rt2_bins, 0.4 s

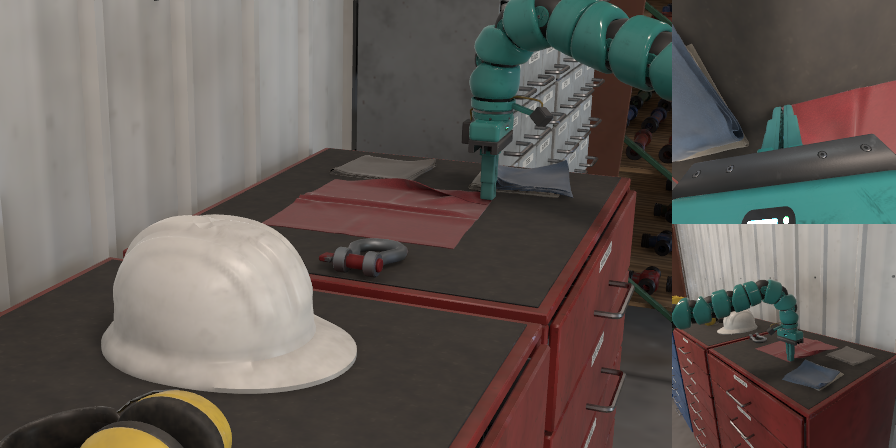R 229 -832 21, 1 0 -100, 69 72 0, 2. Camera 1074 579 458, -36 -89 -29, -93 38 1

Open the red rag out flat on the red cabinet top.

0 128 128 128 128 128 128 184
